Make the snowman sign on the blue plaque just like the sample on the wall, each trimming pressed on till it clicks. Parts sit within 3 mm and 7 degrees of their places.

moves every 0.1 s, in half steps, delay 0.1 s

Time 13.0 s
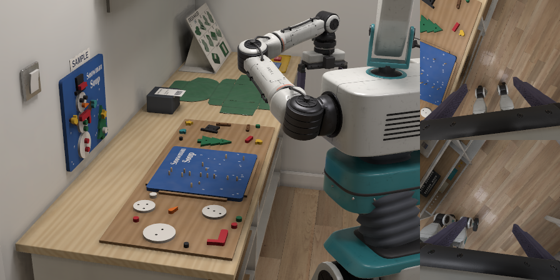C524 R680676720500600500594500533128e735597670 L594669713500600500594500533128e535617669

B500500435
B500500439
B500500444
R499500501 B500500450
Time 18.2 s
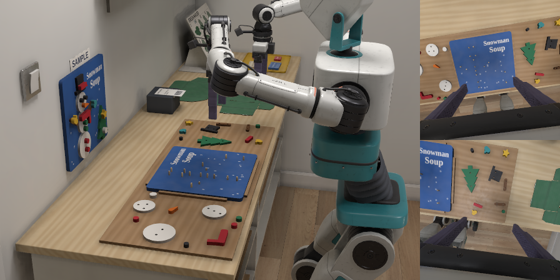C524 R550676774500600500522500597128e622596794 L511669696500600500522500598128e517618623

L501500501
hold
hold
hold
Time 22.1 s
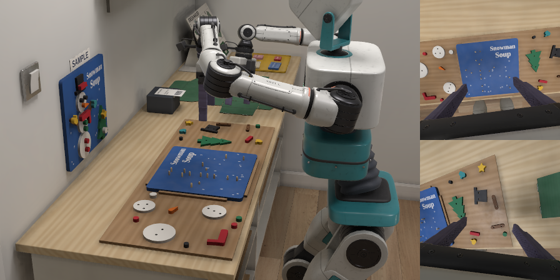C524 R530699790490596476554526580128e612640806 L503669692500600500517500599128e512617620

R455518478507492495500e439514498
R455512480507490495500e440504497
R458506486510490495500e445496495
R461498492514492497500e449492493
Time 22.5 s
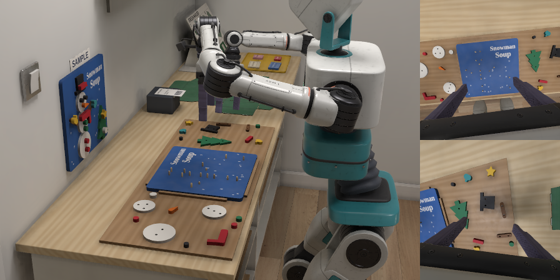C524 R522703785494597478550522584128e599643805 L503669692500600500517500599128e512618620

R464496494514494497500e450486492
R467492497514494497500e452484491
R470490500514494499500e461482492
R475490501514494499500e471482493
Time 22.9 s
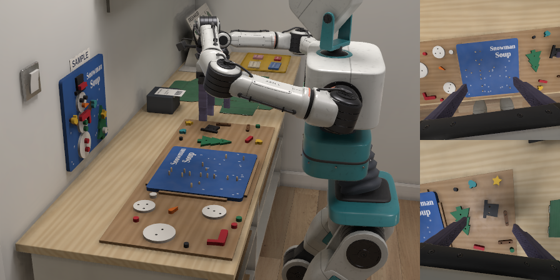C524 R513702783499599489545510588128e587640803 L503669692500600500517500599128e512618620

R479488505511496500500e471482493
R483488506510498498500e479486494
R487492505508498500500e484490496
R493496502e490494499
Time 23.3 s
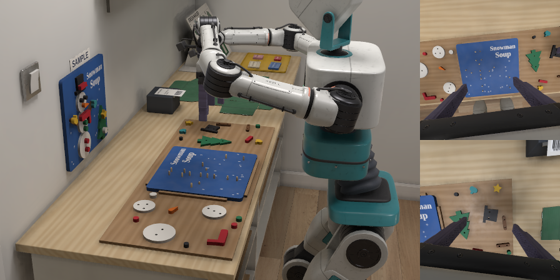C524 R508700784500600498543502590128e581636801 L503669692500600500517500599128e512618620

R497498500
hold
hold
R500510500500500500460 L502510486500498500460
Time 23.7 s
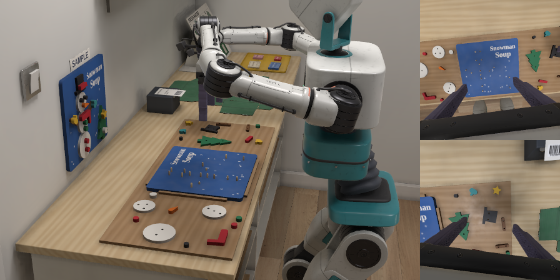C524 R507699784500600500542500591128e580636801 L503669692500600500517500599128e512618620

R500524500500500500460 L503522467500498500460
R500546500501500499460 L503542438500496500460
R500562500501500499460 L505560412500494500500
R499552499500500500460 L507570398501492499500
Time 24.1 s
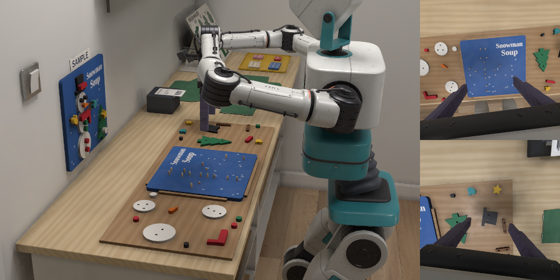C524 R507707784501600500542500591094e580637801 L504676683499600500515500599123e511621612

R500532500500500503475 L507572395500492497472
R501514501 L509572394499492499500e518536392
R500504500500500500500 L509572394499492499500e528532393
L509572394499492499500
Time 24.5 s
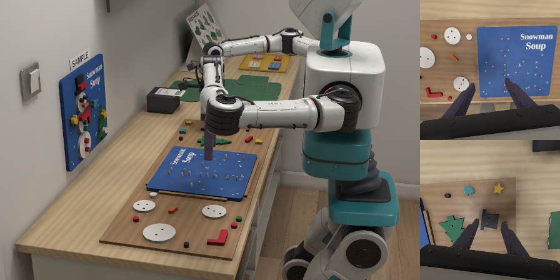C524 R507713784500600500542500591061e580640801 L506692660500600501509499600084e513630587

L507572395499492499500
L507566398497492500500
L508556403497492500500
L506546429
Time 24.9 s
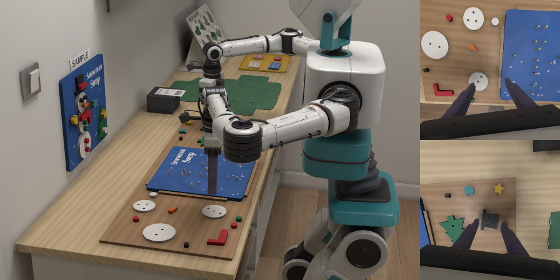C524 R507713784500600500542500591061e580640801 L508705639500600500503500600084e523638566

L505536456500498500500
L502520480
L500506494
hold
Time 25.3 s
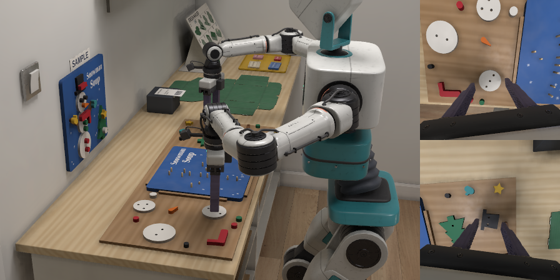C524 R507713784500600500542500591061e580640801 L509713628500600500501500600084e531641556

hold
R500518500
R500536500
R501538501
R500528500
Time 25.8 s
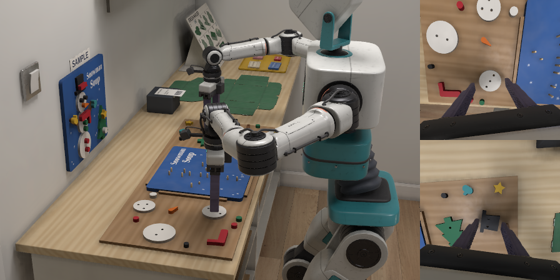C524 R507717784500600500542500591061e580641800 L509713628500600500501500600084e531641556

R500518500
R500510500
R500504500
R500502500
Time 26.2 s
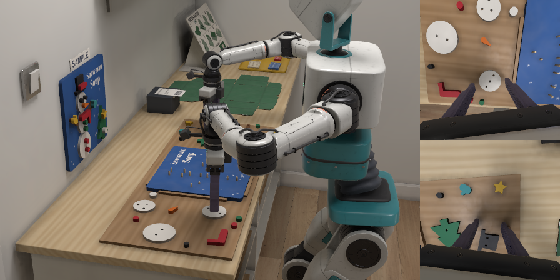C524 R507721784500600500542500591061e579643800 L509713628500600500501500600084e531641556

hold
hold
R500478500
R503458500
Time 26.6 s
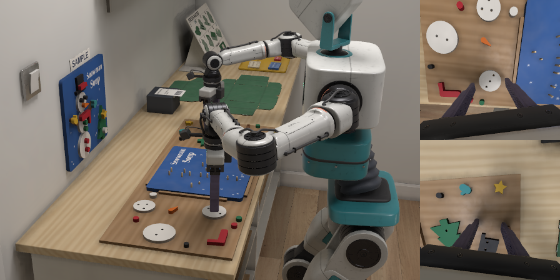C524 R507721784500600500542500591061e579643800 L509713628500600500501500600084e531641556

R511458497500502500500
R526472489500504500505e522482509
R549484480500508500500
R568494473500510500500
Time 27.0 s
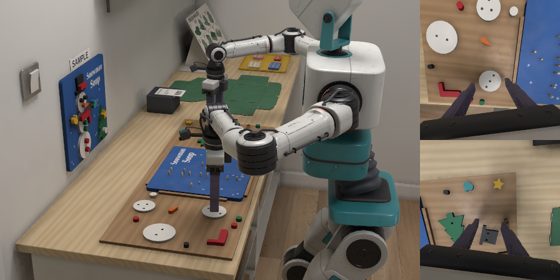C524 R511713783500600500544500590061e582640802 L509713628500600500501500600084e531641556

R559500478500508500500
R536502484499506499500
R515502492
hold
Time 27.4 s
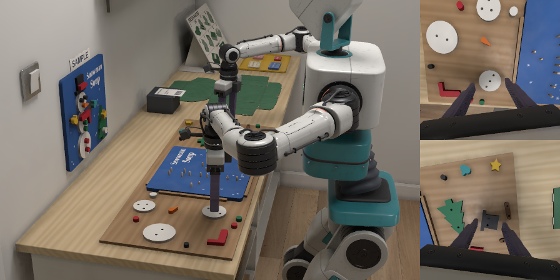C524 R522713779500600500549500587066e592639804 L509713628500600500501500600084e531641556

hold
R500500500
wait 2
R500518500
R500534500
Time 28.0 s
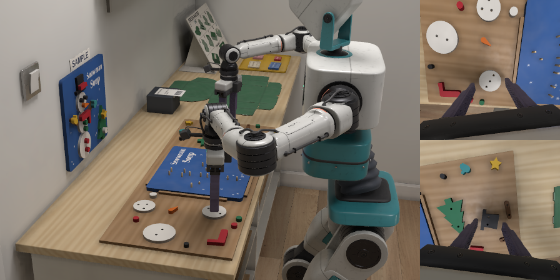C524 R522713779500600500549500587066e592639804 L509713628500600500501500600084e531641556

R500536500
R500528500
R500518500
R500510500
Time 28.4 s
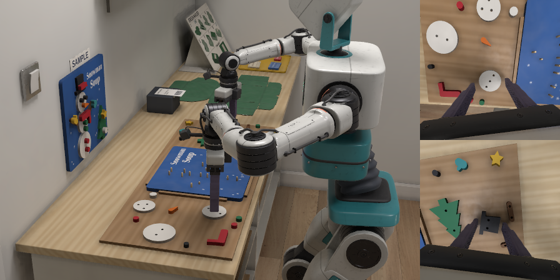C524 R522721779500600500549500587066e592641804 L509713628500600500501500600084e531641556

R500504500
R500502500
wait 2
R500500500500500500460
R500500500500500500460
R500500500500500500460
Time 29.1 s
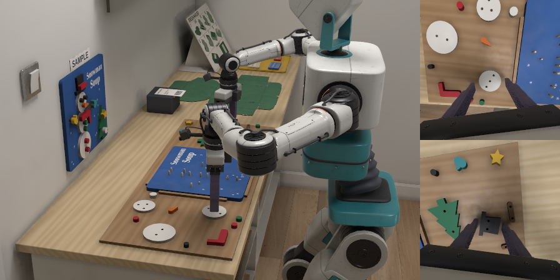C524 R522721779500600500549500587066e591641804 L509713628500600500501500600084e531641556

hold
R500500500500500500460
R500500500500500500490
R500496500500500500490
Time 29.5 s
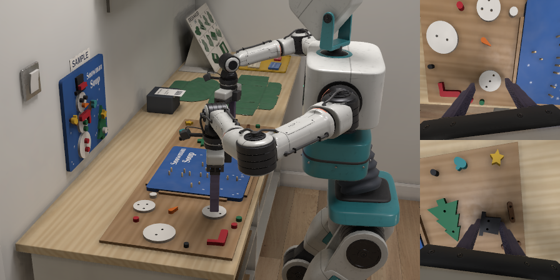C524 R522721779500600500549500587052e591641804 L509713628500600500501500600084e531641556

R500484500500500500490
R499468499500498500500
R492454485500492500500
R482448467500482500500
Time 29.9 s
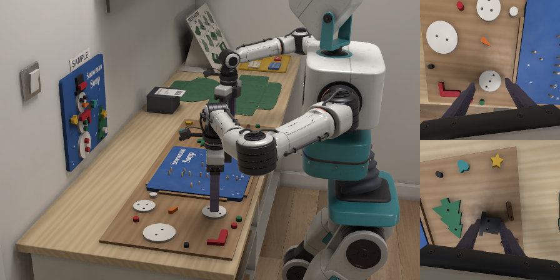C524 R522718779500600500549500587052e592640804 L509713628500600500501500600084e531641556

R464456436500462500500
R450472407500446500500e418492476
R439486392501438499500e398494463
R436496389500436500500e398500454 Le500492500
